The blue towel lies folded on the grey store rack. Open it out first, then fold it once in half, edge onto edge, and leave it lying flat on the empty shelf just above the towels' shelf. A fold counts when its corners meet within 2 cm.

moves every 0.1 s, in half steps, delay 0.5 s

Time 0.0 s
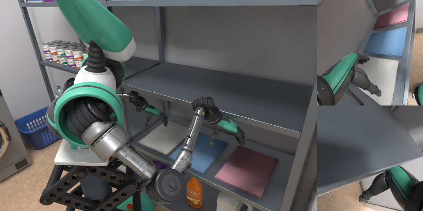C528 R560653441499600500599501512096t515488623i521606624m504606625r487607622l472604602e496634368 L483686529499600500401499487096t515512623i521394624m504394625r487393622l472396602e376622529

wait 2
Li501500500r500511501l500502501
Li502500500m501500500r500542494l502524507
Li502500500m502500500r502563467l506554496
Lr503550448l507560468
Ll505537455
Ll501510466
Ll500500486
Lr500499495l500499494
hold
Ri501500500r500489501l500498501 Lr500500498
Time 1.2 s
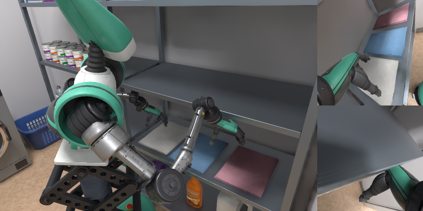C528 R560653441499600500599501512096t515488623i521606624m504606625r487607622l472604602e496634368 L483686529499600500401499487096t515512623i523395624m506394625r489458590l477451596e376622529

Ri502500500m501500500r500458494l502476507 Lr500500499
Ri502500500m502500500r502437467l506446496
Rm502500500r503451448l507440468
Rl505463455
Rl501490466
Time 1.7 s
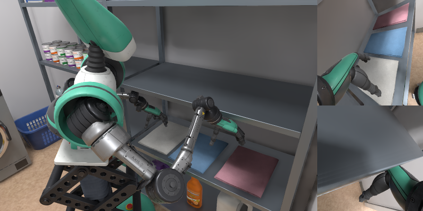C528 R560653441499600500599501512096t515488623i521606624m504606625r487607622l472604602e496634368 L483686529499600500401499487096t515512623i523394624m506394625r490460567l479461560e376622529

Rl500500486
Ri500499500r500500495l500501494 Li500501500
R495500495t500501500m500499500 L508502497503500496500t500499500m500501500
R487502488500500498500i501498501 L521508495507498491500i501502501
R478508481501500496500i501497501 L535516493512496487500i501503501
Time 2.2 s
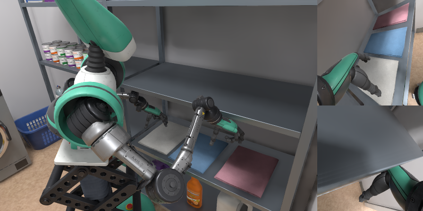C528 R560653441499600500599501512096t515488623i523606624m506606625r490540572l479538570e496634368 L483686529499600500401499487096t515512623i523394624m506394625r490460566l479461560e376622529

R473514478501500496500t500504501i500497501 L548520490516496484500t500496501i500503501
R465528477501500494500t500507501i500494500m500495500 L564526490522496483500t500493501i500506500m500505500
R457544478501500492500t500507501 L582532489528496486500t500493501m500506500
R451564487501500492500t500506501i500496500m500490500 L597534487533498494500t500494501i500504500m500510500
R450578499501500492500t500505500i500495500m500495500 L603532488534500503500t500495500i500505500m500505500
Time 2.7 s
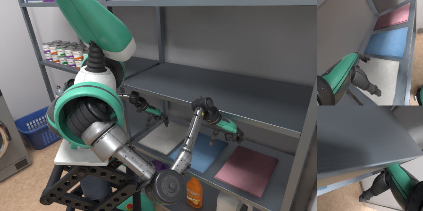C528 R559654440500600500599500512096t515488623i523605625m506606625r490540566l479539560e495635367 L485687529502600502401502487096t515511623i523395625m506394625r490460566l479461560e377624528

R454582512501500494500t500505500i500495500m500491500 L600528491531500512500t500495500i500505500m500505500
R459578521t500504500i500495500m500495500 L593526496530502520500t500496500i500504500m500505500
R466570530500498498500t500505500i500495500m500495500e478518511 L583520499527506526500t500495500i500505500
R471564532i500495500m500495500e485518518 L573516500522508529500i500505500m500505500
R475554535500500500500t500504500i500495500m500495500e490518527 L564512501520508529500t500496500i500505500m500505500
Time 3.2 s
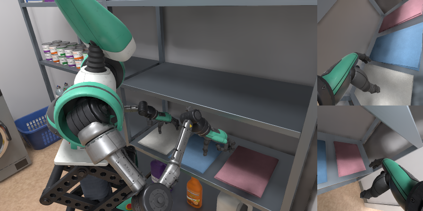C528 R548665435507600501599493512085t515497625i524596625m506597625r490540566l479539560e482640357 L507695527512596527402516487084t515503625i524404625m506403625r490460566l479461560e396647512

R479546540500500502500t500504500i500495500m500495500 L558512502520510529500t500496500i500505500m501505500e597506511
R481540540499500504500t500504500i500495500m500495500 L552510503518510531500t500496500i500505500m501505500e593498516
R483536538499500504500t500504500i500496500m500495500 L548510504516512530500t500496500i500504500m500505500
R483530536499500504500t500504500i500497500m500496500 L544508502514512528500t500496500i500503500m500505500
R487522535499500504500t500504500i500498500m500497500 L538506501513510526500t500496500i500503500m500504500e568486503
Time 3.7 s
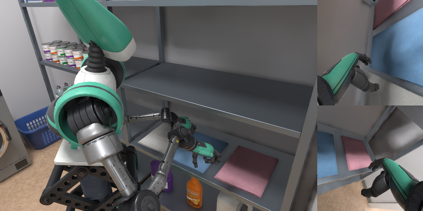C528 R539682441510600501599490513070t515504625i524588625m506590625r490540566l479539560e477644358 L527700527497588547400500492071t515496625i524411625m506409625r490460566l479461560e420657511

R490516531499500504500t500504500i500498500 L530504502511510522500t500496500e557486508
R493510525499500504500t500508499i500495499m500496499r500501499l500500499 L522502503510508517500t500492499i500505499m500504499r500499499l500500499e544488506
R494508517t500501500i500499500m500499500r500501500l501500500 L516504500506506513500t500499500i500501500m500501500r500499500l501500500e531492498
R496504514502500502500t500505500i500497500m500497500r500500499l500500499 L512500500505504509500t500495500i500503500m500503500l500500499
R497504508t500498500i500502500m500501500r500500501l501500500 L508500501503504504500t500502500i500498500m500499500r500500501l500500501
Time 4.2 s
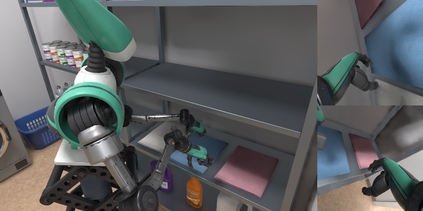C528 R534693451506600500599494512056t515510625i524581625m506581625r490540566l479539560e476649369 L541703528478575563404471500056t515490625i524418625m506418625r490460566l479461560e447656513

Ri500501500 Li500499500m500499500
Rl500500501
hold
Ll500500499
R500498500 L500498500
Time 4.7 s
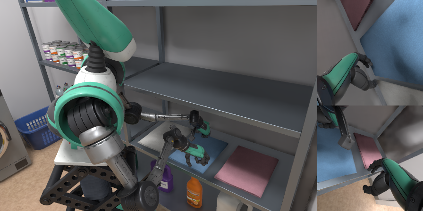C528 R532696457503600500599497512048t515516624i524578625m506578625r490540566l479539559e476650373 L545703528472567569409459503048t515484624i524422625m506421625r490459566l479461559e455653513

R500496500 L500496500
Re508514499 Le501516504
Re510526497 Le501528506
Re512536500 L500500500e501538506
Re514536500 Le503540506
R500496500e516542502 Le505544507
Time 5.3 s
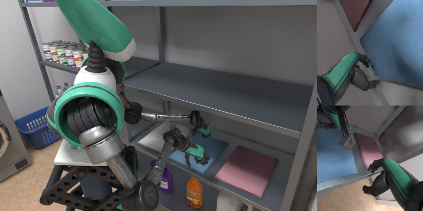C528 R532696457503600501599497512050t515514624i524579625m506579625r490540567l479539560e476651373 L546703529473566570409459504050t515486624i524421625m507421625r490460566l478461559e455653513

R500496500e518548502 Le507550507
Re520552505 Le509552507
Re519554507 Le511554508
Re521554511 L500496500e513554506
Re522554513 Le515554506
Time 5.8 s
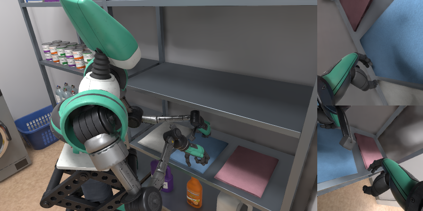C528 R532696457503600501599497512050t515514624i524579625m506579625r490540567l479539560e478657373 L546703529473566570409459504050t515486624i524421625m507421625r490460566l478461559e456660515

Re522556513 L500498500e517554506
R500500500e522552515 Le519550507
Re520546515 L500500500e520544505
Re518538515 Le518536502
R498500500e515532512 Le514530502
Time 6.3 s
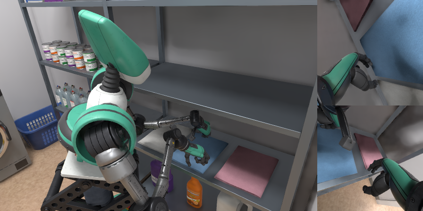C528 R532696457503600501599497512050t515514624i524579625m506579625r490540567l479539560e484673375 L546703529473566570409459504050t515486624i524421625m507421625r490460566l478461559e458677517

Re511524510 L500500500e512522502
L500504500e508514501
hold
R500502500 L498500500
hold
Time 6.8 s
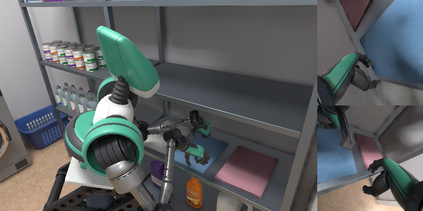C528 R532696457503600501599497512050t515514624i524579625m506579625r490540567l479539560e488683378 L546703529473566570409459504050t515486624i524421625m507421625r490460566l478461559e462686518

hold
hold
R497500506501498504500 L501502504492500501500
R494500511503496506500 L503502510486502500500
R491500519507496509500 L504504517480504499500
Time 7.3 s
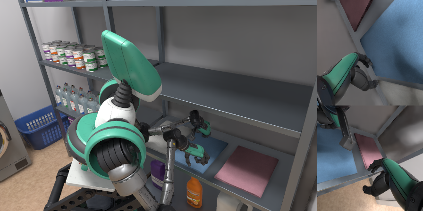C528 R532696457503600501599497512050t515514624i524579625m506579625r490540567l479539560e490686379 L546703529473566570409459504050t515486624i524421625m507421625r490460566l478461559e463690518

R491500525507494509500 L505506521476506499500
R488500533507494511500 L505506523470506498500
R485502538505494511500 L506506527468506498500
R482504544503494508500 L504506531466508499500
R479506550503494506500 L504506531466510499500
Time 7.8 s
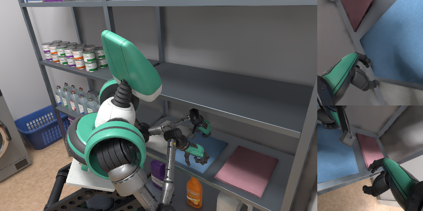C528 R531696459500600502599500514050t515514624i524579625m506579625r490540567l479539560e490687380 L546704530473571566409459507050t515486624i524421625m507421625r490460566l478461559e463690518

R475508553501494504500 L504508531466510499500
R472510557499494504500 L504508533466510497500
R468514560496496499500e504496547 L501508534468512496500
R463518564495498495500 L498508532469512494500
R457524563495500491500e502494547 L494508531469514492500
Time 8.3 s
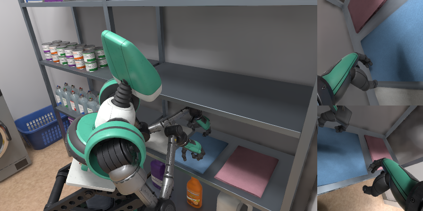C528 R527697469491599506598508519050t515514624i524579625m506579625r490540567l479539560e489688387 L548706536477586545410464524050t515486624i524421625m506421625r490460566l478461559e463689520

R453526562495502489500e513486542 L494508531471514488500
R450530556496504487500e523480537 L492508529474514484500
R451530548498506486500e524478535 L489506525476512481500
R455530534500508486500e516484530 L487506518482510481500
R463526523502510488500e501492524 L490506513486506484500
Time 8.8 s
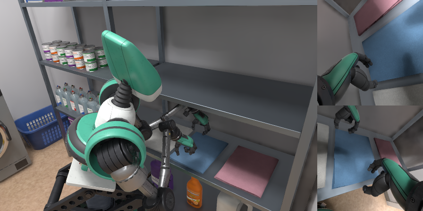C528 R519700484491600503597508522050t515514624i524579625m506579625r490540567l479539560e489687399 L548709543484597519412477543050t515486624i524421625m506421625r490460566l478461559e464688522

R470522514501508490500 L493506509490504487500
R477516509501506492500 L493502505493502489500
R487508504 L496500503497502494500
R496502501 L498500502
hold
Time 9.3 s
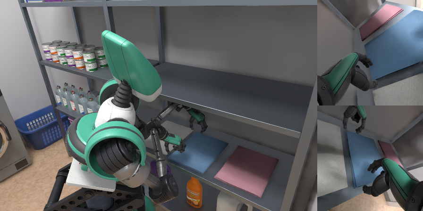C528 R508708496503600500598497517050t515514624i524579625m506579625r490540567l479539560e493683409 L547711548500600500416500555050t515486624i524421625m506421625r490460566l478461559e462688524

hold
hold
Le485496520
L500500498e473492535
Le478492527
hold
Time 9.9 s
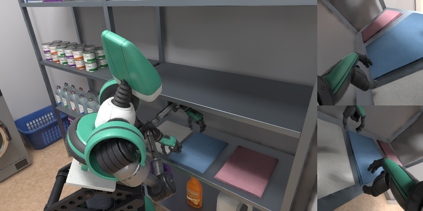C528 R504711498508600501599492513050t515514624i524579625m506579625r490540567l479539560e491683412 L546711550506600495418508556050t515486624i524421625m506421625r490460566l478461559e460689523

hold
hold
R503512496 L499510496
R505522491500498500500 L499520490
R505528491 L499526490500498498500
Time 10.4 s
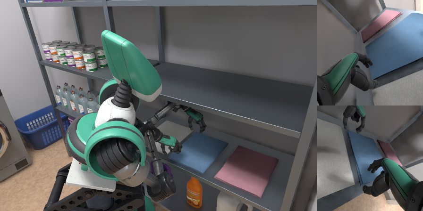C528 R504711498508600501599492513050t515514624i524579625m506579625r490540567l479539560e491683412 L546711549506600495418508556050t515486624i524421625m506421625r490460566l478461559e456688528

R503522494 L499522494
R502514498 L498514498
hold
hold
hold
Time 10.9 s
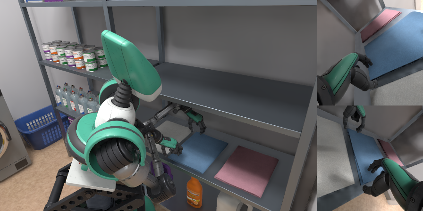C528 R505714497508600501599492514050t515514624i524579625m506579625r490540567l479539560e491683410 L546714548506600495418508556050t515486624i524421625m506421625r490460566l478461559e456688527

Rm501500501
R500502500 L500502500
R500504500 L500504500
L500506500
R500504500t500501500i500499500m500499500 L500506500t500499500i500501500m500501500
R502506500500500498500t500503500r500500499l500500499 L502506498t500498500r500500499
R504506501t500501500 L504504497t500493500i500503500m500503500r500500498l501500499
R506504501t500505500i500496500m500496500 L504504497t500497500r499500500l501500500
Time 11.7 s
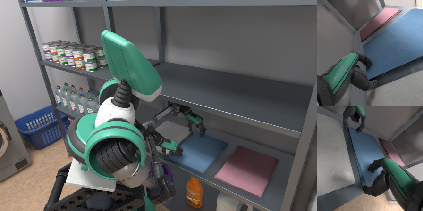C528 R505717496508600501599492514050t515514624i524579625m506579625r490540567l479539560e491684409 L546717548507600495417509555050t515486624i524421625m506421625r490460566l478461559e454689526

R506504501500500498500i500498500m500498500 L504504497498500500500i500501500m500501500
R506504501t500510499i500496500m500496499r500500497l501500498 L504504497498502498500t500493499i500504500m500503500r500500499l500500499
R506504501500500498500t501515497i499493499m500493498 L506504497498502498500t501486498i500506499m500506499r500500497l500500497
R508504501500500498500t501516497i499492499m500492499r500500497l501501497 L507504495498500498500t501483497i499508499m500507499
R508504501501500496500t501512498i499492499m500492499r500500497 L507504495498500498500t501487497i499508499m500507499r500500497l501499497
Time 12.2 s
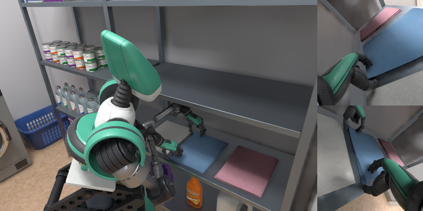C528 R505717496509600501599491514048t515515624i524578625m506578625r490540566l478539559e491684409 L546717547508600495417509555046t515483624i524423625m506422625r490460566l479461559e455689525

R506504501501500496500t501508498i499493499m500494499l500500498 L504506497498500498500t501489497i499508499m500507499r500500497
R506506501501500496500t501506499i500493499m500494499r500500497l500500498 L504504499498500498500t501492498i500507499m499506499l501499498
R506504499501500496500t500505499i500493499m500495499l500500498 L504504499497500496500t501494499i500507499m499505499r500500497l500500498
R504504499501500494500m500496499r500500497l500501498 L504504497497500496500t501494499l500500498
R504506501501500492500t500504499i499494499m500496500l500501498 L504504497495498493500t500495499i499506499m500503500r500499497l500500498
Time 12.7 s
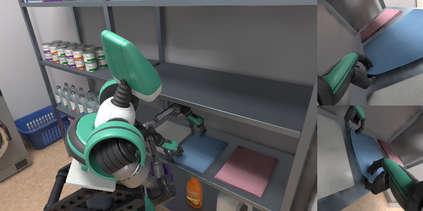C528 R507717497512599502598488514025t516531622i523571625m506570624r490540563l479539557e491684409 L548718546510599493418512556030t515473623i523428624m506428624r490460563l479461557e455689525

R504506501501500492500t501504499m500496500r499501498l500501498 L504504499495498493500t500495499i499506499m500503500l500499498
R506504501501500492500t501505499i499495499m500496500 L506504499495500491500t500495499m500503500r500499498
R506504501499500492500t501505499i499495500l500501499 L506504497495500491500t501495499i500505500m500503500r500499499l500499499
R506504501499500494500t501506498m500497499r500501499 L506504497t501494499i500505500m500503500r500499499
Ri500494499m499496499 Li499505499m500504499r500499499
